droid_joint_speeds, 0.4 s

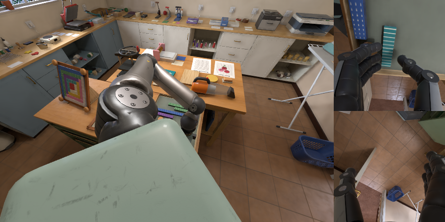R joints -3 135 20 123 -72 44 50, 390 -358 442, 0 0 -100, 0 100 0, 126, tips 0 -75 145, 23 74 147, 0 74 147, -23 74 147. L joints 61 66 -94 134 -74 -27 20, 292 270 61, -2 -3 -100, 69 72 -4, 30, tips 0 24 145, 23 -22 147, 0 -23 147, -23 -23 146. Torso joints 867. Base. Head 64 52. Camera 85 67 728, 27 55 -79, 90 -44 0

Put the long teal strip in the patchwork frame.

[0.00, 0.00, 0.00, 0.00, 0.00, 0.00, 0.00, 0.00, 0.000, 0.000, 0.000, 0.000, 0.000, 0.000, 0.000, 0.000, 0.000, 0.000, 0.000, 0.000, -0.04, 0.00, -0.01, -0.08, 0.07, 0.03, -0.14, 0.77, 0.000, 0.000, 0.000, 0.000, 0.000, 0.000, 0.000, 0.000, 0.000, 0.000, 0.000, 0.000, 0.000, 0.000, 0.000, 0.000, 0.00, 0.00]
